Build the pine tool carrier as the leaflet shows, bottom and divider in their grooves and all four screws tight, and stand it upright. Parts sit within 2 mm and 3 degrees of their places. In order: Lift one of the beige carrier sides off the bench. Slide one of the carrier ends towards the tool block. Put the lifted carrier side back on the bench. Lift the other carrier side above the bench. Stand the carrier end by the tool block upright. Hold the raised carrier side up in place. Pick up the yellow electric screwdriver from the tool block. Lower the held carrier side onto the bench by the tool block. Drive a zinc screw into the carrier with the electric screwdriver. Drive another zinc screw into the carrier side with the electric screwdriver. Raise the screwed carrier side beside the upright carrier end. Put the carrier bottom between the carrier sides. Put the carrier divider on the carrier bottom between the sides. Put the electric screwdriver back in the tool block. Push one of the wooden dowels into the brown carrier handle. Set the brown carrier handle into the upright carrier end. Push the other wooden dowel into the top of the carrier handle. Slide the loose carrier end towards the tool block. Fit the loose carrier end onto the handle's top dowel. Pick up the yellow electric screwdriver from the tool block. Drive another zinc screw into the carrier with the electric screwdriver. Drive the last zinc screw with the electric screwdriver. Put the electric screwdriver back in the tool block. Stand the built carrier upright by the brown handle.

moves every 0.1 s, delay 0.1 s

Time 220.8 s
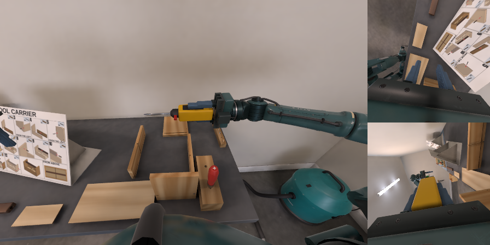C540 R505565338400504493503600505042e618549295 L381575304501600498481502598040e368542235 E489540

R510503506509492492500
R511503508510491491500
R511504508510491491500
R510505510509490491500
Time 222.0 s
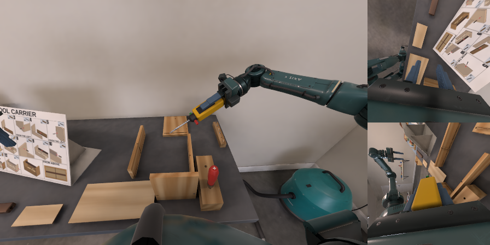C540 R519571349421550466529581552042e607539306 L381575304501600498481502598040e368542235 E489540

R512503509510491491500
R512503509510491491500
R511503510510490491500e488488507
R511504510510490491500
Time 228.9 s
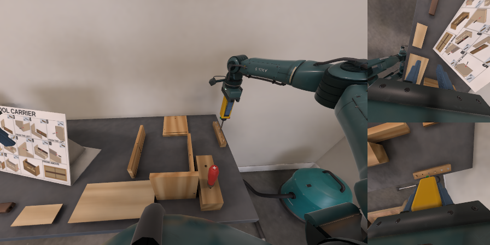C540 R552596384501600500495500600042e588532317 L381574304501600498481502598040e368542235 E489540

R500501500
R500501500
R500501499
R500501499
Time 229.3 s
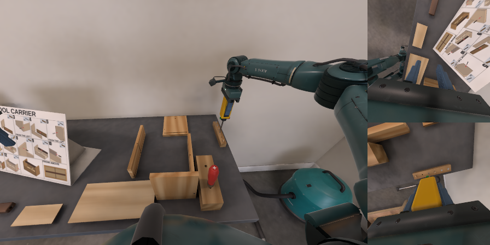C540 R552596384501600500495500600042e588532317 L381574304501600498481502598040e368542235 E489540

hold
R500501500
hold
hold
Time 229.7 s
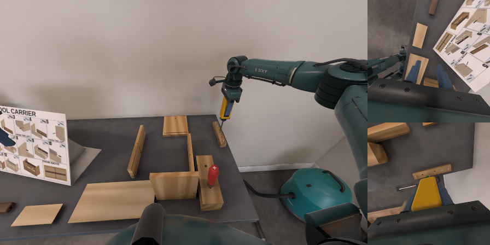C540 R552596384501600500495500600042e588532317 L381574304501600498481502598040e368542235 E489540

R500499500
hold
hold
hold
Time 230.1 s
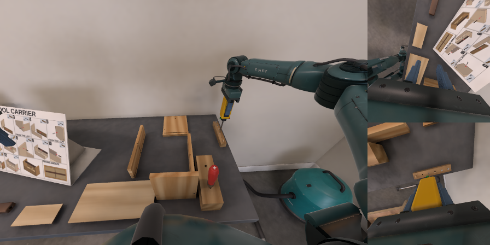C540 R552596384501600500495500600042e588532317 L381574304501600498481502598040e368542235 E489540

hold
hold
R500500500
hold
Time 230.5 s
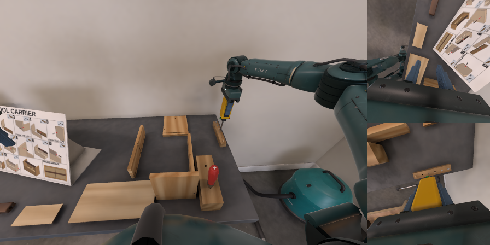C540 R552596384501600500495500600042e588532317 L381574304501600498481502598040e368542235 E489540

hold
hold
hold
R500501500
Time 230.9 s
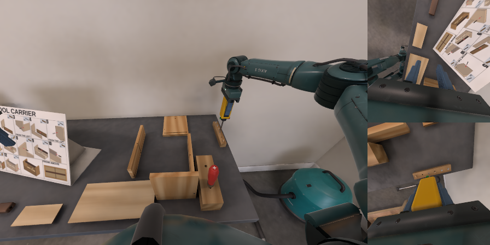C540 R552596384501600500495500600042e588532317 L381574304501600498481502598040e368542235 E489540

hold
hold
R500500500
hold
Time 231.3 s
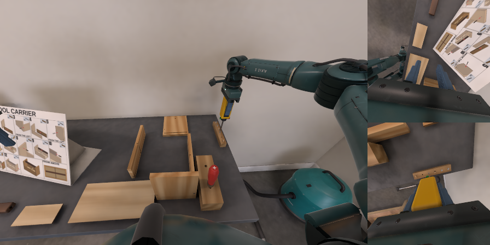C540 R552596384501600500495500600042e588532317 L381574304501600498481502598040e368542235 E489540

hold
hold
hold
hold
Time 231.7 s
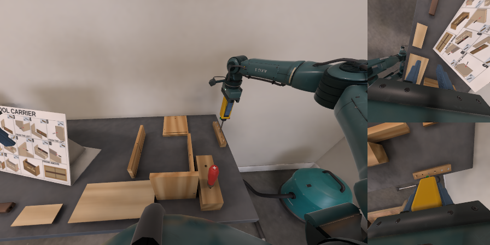C540 R552596384501600500495500600042e588532317 L381574304501600498481502598040e368542235 E489540

hold
hold
hold
R500499500
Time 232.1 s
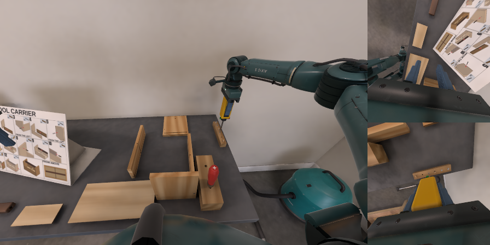C540 R552596384501600500495500600042e588532317 L381574304501600498481502598040e368542235 E489540

R500498500
R500497500
R500496500
R500496500
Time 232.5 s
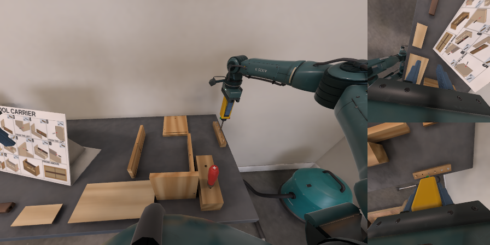C540 R552596384501600500495500600042e588532317 L381574304501600498481502598040e368542235 E489540

hold
hold
hold
hold
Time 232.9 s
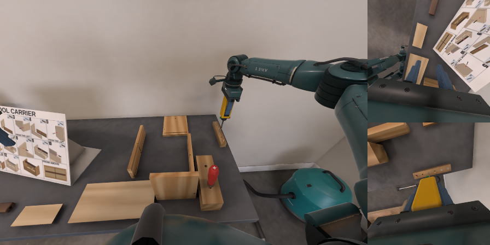C540 R552595384501600500495500600042e588532317 L381574304501600498481502598040e368542235 E489540

hold
hold
hold
hold
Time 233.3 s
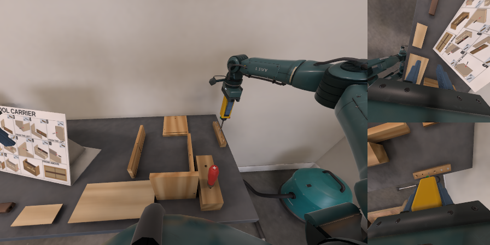C540 R552595384501600500495500600042e588531317 L381574304501600498481502598040e368542235 E489540

hold
hold
hold
hold
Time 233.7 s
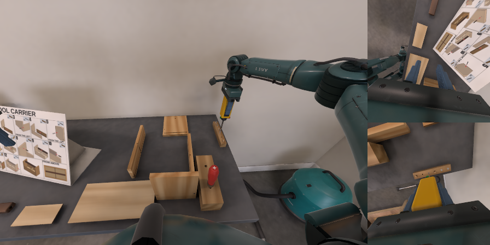C540 R552595384501600500495500600042e588531317 L381574304501600498481502598040e368542235 E489540

hold
hold
hold
hold
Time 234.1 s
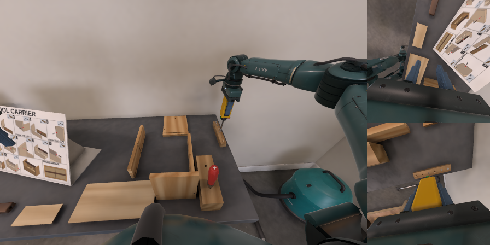C540 R552595384501600500495500600042e588531317 L381574304501600498481502598040e368542235 E489540

hold
hold
hold
hold
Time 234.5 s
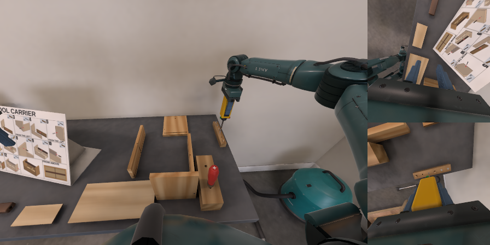C540 R552595384501600500495500600042e588531317 L381574304501600498481502598040e368542235 E489540

hold
hold
hold
hold
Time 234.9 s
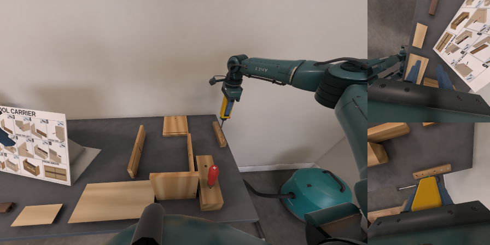C540 R552595384501600500495500600042e588531317 L381574304501600498481502598040e368542235 E489540

hold
hold
hold
hold
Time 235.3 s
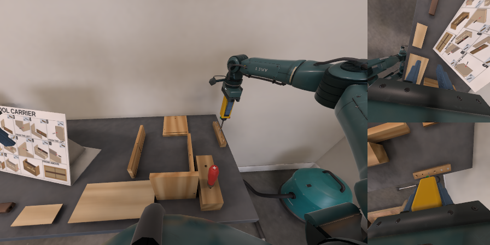C540 R552595384501600500495500600042e588531317 L381574304501600498481502598040e368542235 E489540

hold
hold
hold
hold
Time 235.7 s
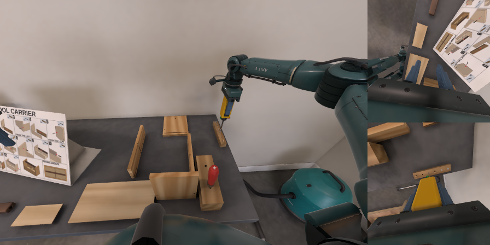C540 R552595384501600500495500600042e588531317 L381574304501600498481502598040e368542235 E489540

hold
hold
hold
hold
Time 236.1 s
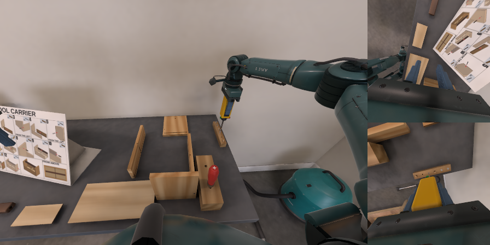C540 R552595384501600500495500600042e588531317 L381574304501600498481502598040e368542235 E489540

hold
hold
hold
hold
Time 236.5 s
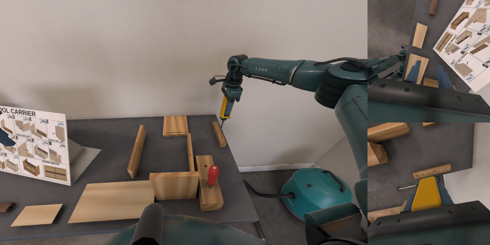C540 R552595384501600500495500600042e588531317 L381574304501600498481502598040e368542235 E489540

hold
hold
hold
hold
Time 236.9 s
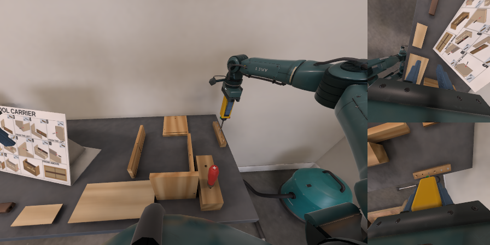C540 R552595384501600500495500600042e588531317 L381574304501600498481502598040e368542235 E489540

hold
hold
hold
R500499499
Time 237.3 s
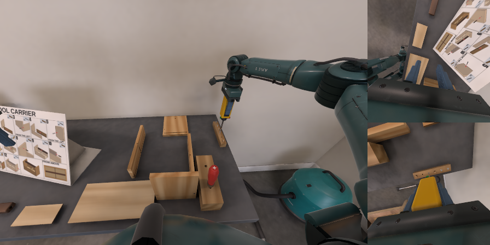C540 R552595384501600500495500600042e588531317 L381574304501600498481502598040e368542235 E489540

hold
hold
hold
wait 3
R500500500
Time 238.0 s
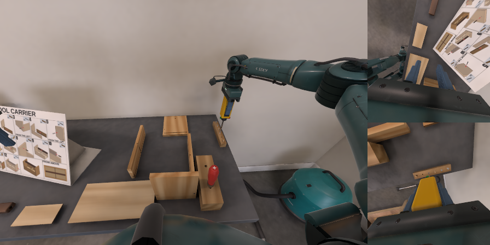C540 R552596383501600500495500600042e589531316 L381574304501600498481502598040e368542235 E489540

hold
R500501500
R499501500
R500501500
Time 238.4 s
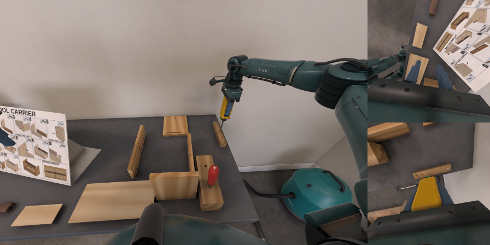C540 R552596384501600500495500600042e588532317 L381574304501600498481502598040e368542235 E489540

R500501499
hold
hold
hold
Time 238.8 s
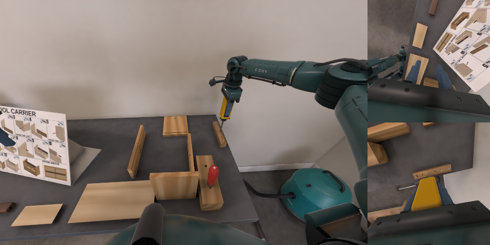C540 R552596383501600500495500600042e589532317 L381574304501600498481502598040e368542235 E489540

hold
hold
R500499500
hold
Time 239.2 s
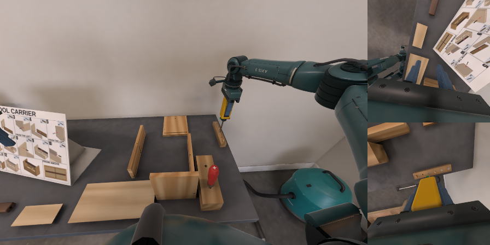C540 R552596383501600500495500600042e589532317 L381574304501600498481502598040e368542235 E489540

hold
hold
hold
hold
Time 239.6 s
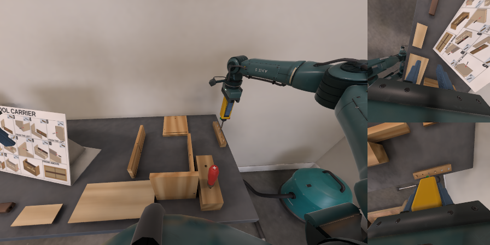C540 R552596383501600500495500600042e589532317 L381574304501600498481502598040e368542235 E489540

R500501500
hold
hold
R500502500
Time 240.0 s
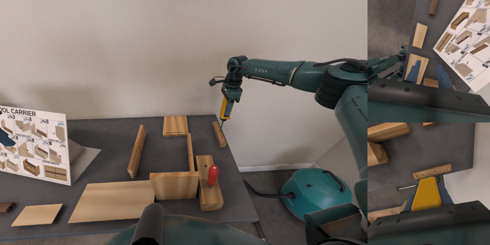C540 R552596384501600500495500600042e589532317 L381574304501600498481502598040e368542235 E489540

hold
hold
hold
hold
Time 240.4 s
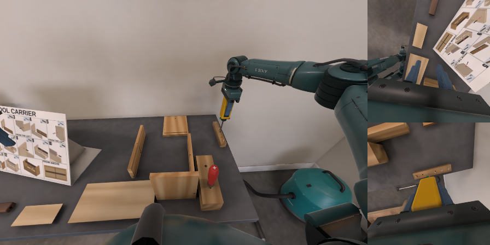C540 R552596384501600500495500600042e589532317 L381574304501600498481502598040e368542235 E489540

hold
hold
R500501500
hold
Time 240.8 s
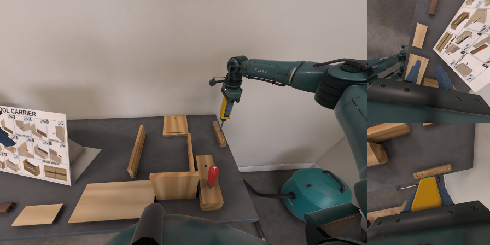C540 R552596383501600500495500600042e589532317 L381574304501600498481502598040e368542235 E489540

hold
hold
hold
hold
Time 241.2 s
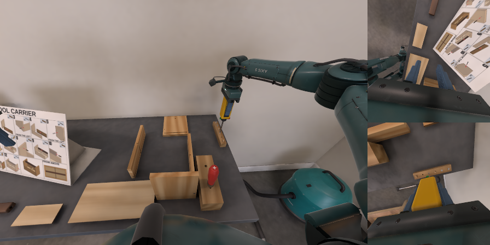C540 R552596383501600500495500600042e589532317 L381574304501600498481502598040e368542235 E489540

R500502500
hold
R500501500
hold
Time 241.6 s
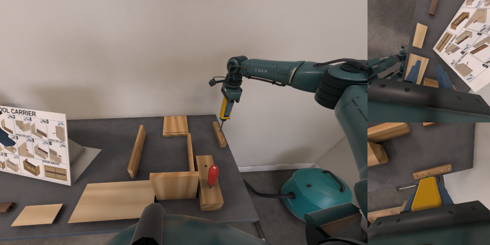C540 R552596383501600500495500600042e589532317 L381574304501600498481502598040e368542235 E489540

hold
hold
hold
hold
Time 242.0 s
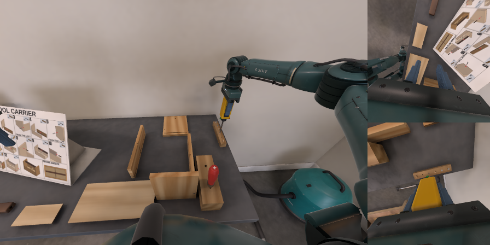C540 R552596383501600500495500600042e589532317 L381574304501600498481502598040e368542235 E489540

hold
hold
hold
hold
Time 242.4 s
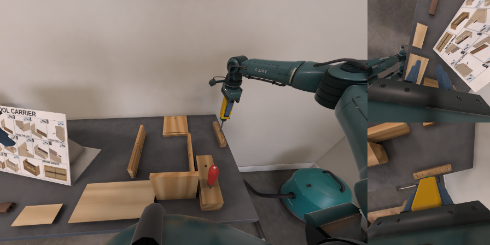C540 R552596383501600500495500600042e589532317 L381574304501600498481502598040e368542235 E489540

hold
hold
hold
hold
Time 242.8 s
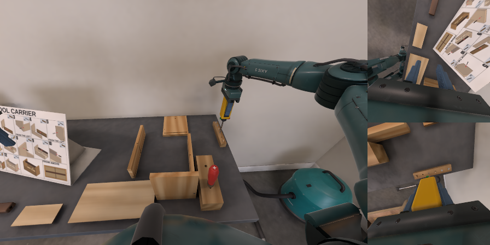C540 R552596383501600500495500600042e589532317 L381574304501600498481502598040e368542235 E489540

hold
hold
hold
hold
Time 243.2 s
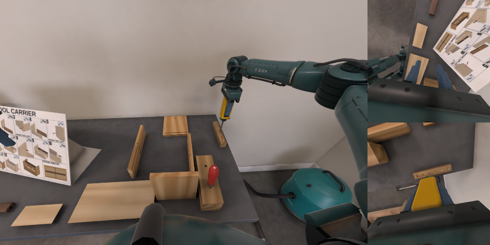C540 R552596383501600500495500600042e589532317 L381574304501600498481502598040e368542235 E489540

R500502501
hold
R500501500
hold
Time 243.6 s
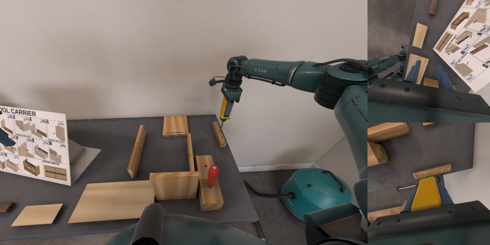C540 R552596384501600500495500600042e589532317 L381574304501600498481502598040e368542235 E489540

hold
hold
hold
hold
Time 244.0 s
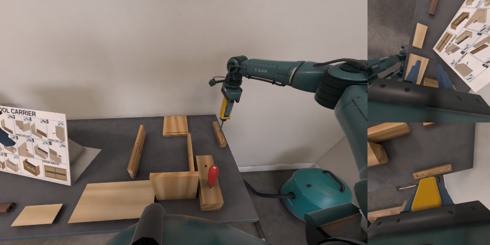C540 R552596383501600500495500600042e589532317 L381574304501600498481502598040e368542235 E489540

hold
hold
hold
hold
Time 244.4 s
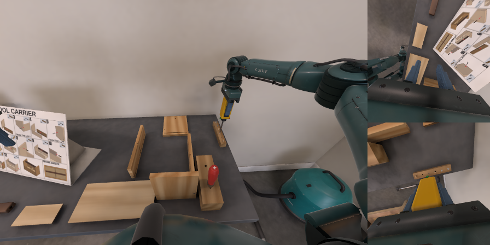C540 R552596383501600500495500600042e589532317 L381574304501600498481502598040e368542235 E489540

hold
hold
hold
hold
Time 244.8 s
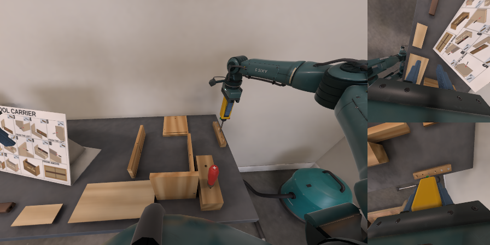C540 R552596383501600500495500600042e589532317 L381574304501600498481502598040e368542235 E489540

hold
hold
hold
hold
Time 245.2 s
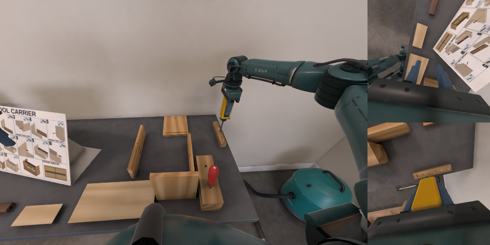C540 R552596383501600500495500600042e589532317 L381574304501600498481502598040e368542235 E489540

hold
hold
hold
hold
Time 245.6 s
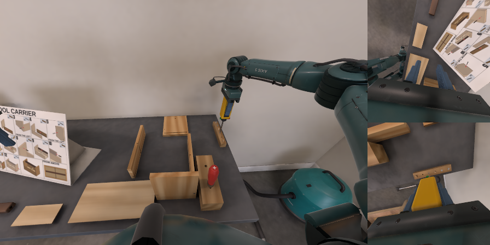C540 R552596383501600500495500600042e589532317 L381574304501600498481502598040e368542235 E489540

hold
hold
hold
hold
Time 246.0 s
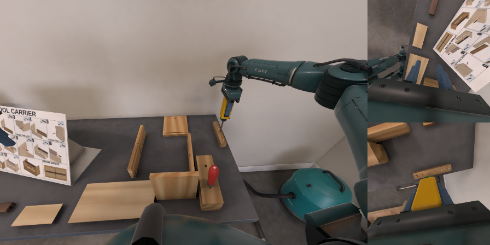C540 R552596383501600500495500600042e589532317 L381574304501600498481502598040e368542235 E489540

hold
hold
hold
hold
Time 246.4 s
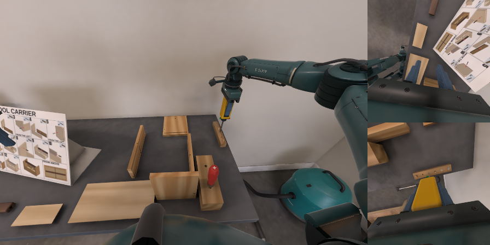C540 R552596383501600500495500600042e589532317 L381574304501600498481502598040e368542235 E489540

hold
hold
hold
hold
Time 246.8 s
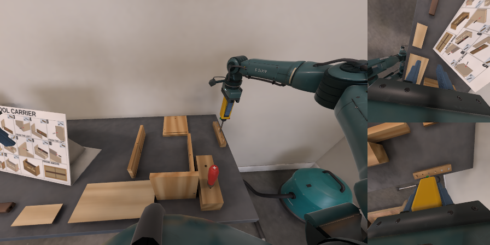C540 R552596383501600500495500600042e589532317 L381574304501600498481502598040e368542235 E489540

hold
hold
hold
hold
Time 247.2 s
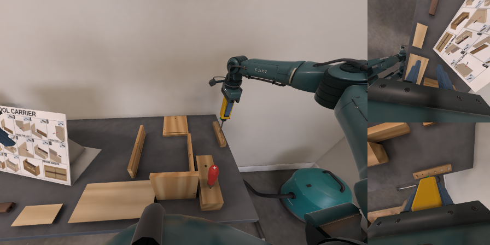C540 R552596383501600500495500600042e589532317 L381574304501600498481502598040e368542235 E489540

hold
hold
hold
hold
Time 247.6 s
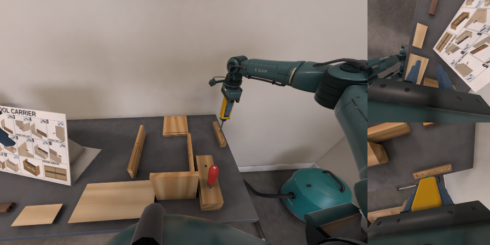C540 R552596383501600500495500600042e589532317 L381574304501600498481502598040e368542235 E489540

hold
R500501501500502500500
R500501501500504500500
R500500500500506500500
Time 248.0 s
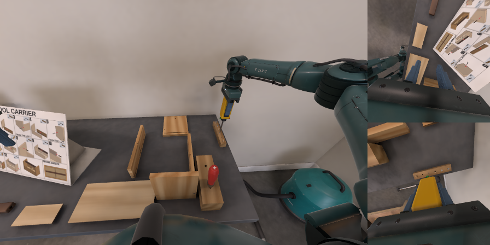C540 R552596384501600500497500600042e588532317 L381574304501600498481502598040e368542235 E489540

R500500500500507500500
R500500500500507500500
R500500500500507500500
R500500500500507500500
